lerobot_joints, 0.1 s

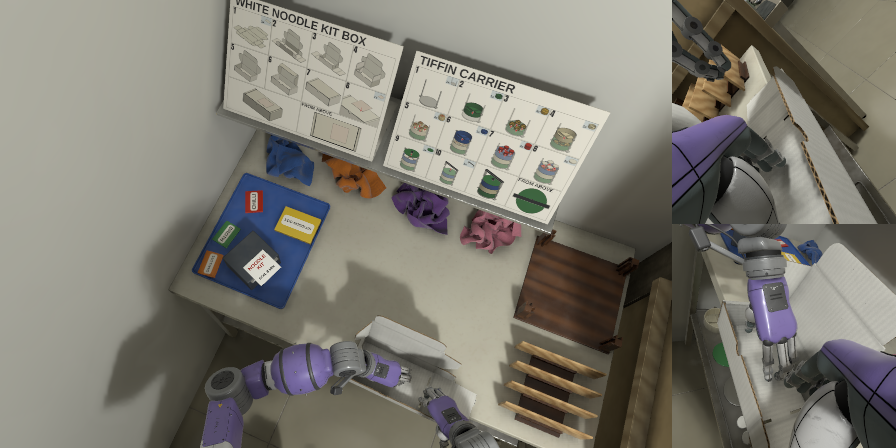R joints 69 45 -40 118 68 -81 6, 453 -115 926, -12 -1 -99, 64 76 -9, 96, tips 15 -13 122, 21 103 125, 4 107 125, -12 108 121. L joints 67 32 -52 100 60 -63 -36, 510 41 823, 22 4 -97, -18 98 0, 96, tips 15 10 123, 21 -99 126, 4 -104 125, -13 -104 122. Torso joints 419. Base. Camera 276 47 2332, 33 20 -92, 50 -86 -1
{"right_j1.pos": 69.0, "right_j2.pos": 45.5, "right_j3.pos": -40.1, "right_j4.pos": 118.5, "right_j5.pos": 67.6, "right_j6.pos": -81.3, "right_j7.pos": 5.8, "right_grip.pos": 100, "right_thumb_x.pos": 15.2, "right_thumb_y.pos": -13.4, "right_thumb_z.pos": 122.2, "right_index_x.pos": 20.6, "right_index_y.pos": 103.1, "right_index_z.pos": 125.0, "right_middle_x.pos": 3.7, "right_middle_y.pos": 107.5, "right_middle_z.pos": 124.8, "right_ring_x.pos": -12.4, "right_ring_y.pos": 108.0, "right_ring_z.pos": 121.2, "left_j1.pos": 66.7, "left_j2.pos": 32.4, "left_j3.pos": -51.5, "left_j4.pos": 99.9, "left_j5.pos": 59.8, "left_j6.pos": -63.0, "left_j7.pos": -36.3, "left_grip.pos": 100, "left_thumb_x.pos": 15.0, "left_thumb_y.pos": 10.3, "left_thumb_z.pos": 123.5, "left_index_x.pos": 20.9, "left_index_y.pos": -98.9, "left_index_z.pos": 126.3, "left_middle_x.pos": 3.9, "left_middle_y.pos": -103.7, "left_middle_z.pos": 125.3, "left_ring_x.pos": -12.7, "left_ring_y.pos": -104.2, "left_ring_z.pos": 121.9, "t1.pos": 419.1, "forward.pos": 0.0, "left.pos": 0.0, "turn_left.pos": 0.0}

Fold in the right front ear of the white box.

{"right_j1.pos": 69.0, "right_j2.pos": 45.5, "right_j3.pos": -40.1, "right_j4.pos": 118.4, "right_j5.pos": 67.7, "right_j6.pos": -81.3, "right_j7.pos": 5.7, "right_grip.pos": 100, "right_thumb_x.pos": 15.3, "right_thumb_y.pos": -13.6, "right_thumb_z.pos": 122.2, "right_index_x.pos": 20.8, "right_index_y.pos": 107.3, "right_index_z.pos": 123.0, "right_middle_x.pos": 3.8, "right_middle_y.pos": 108.1, "right_middle_z.pos": 124.7, "right_ring_x.pos": -12.3, "right_ring_y.pos": 108.4, "right_ring_z.pos": 121.2, "left_j1.pos": 67.0, "left_j2.pos": 33.7, "left_j3.pos": -51.0, "left_j4.pos": 97.4, "left_j5.pos": 65.0, "left_j6.pos": -62.2, "left_j7.pos": -43.3, "left_grip.pos": 100, "left_thumb_x.pos": 15.3, "left_thumb_y.pos": 11.1, "left_thumb_z.pos": 123.5, "left_index_x.pos": 20.7, "left_index_y.pos": -103.0, "left_index_z.pos": 124.8, "left_middle_x.pos": 3.9, "left_middle_y.pos": -104.3, "left_middle_z.pos": 125.4, "left_ring_x.pos": -12.7, "left_ring_y.pos": -104.8, "left_ring_z.pos": 121.7, "t1.pos": 419.2, "forward.pos": 0.0, "left.pos": -0.1, "turn_left.pos": 0.0}
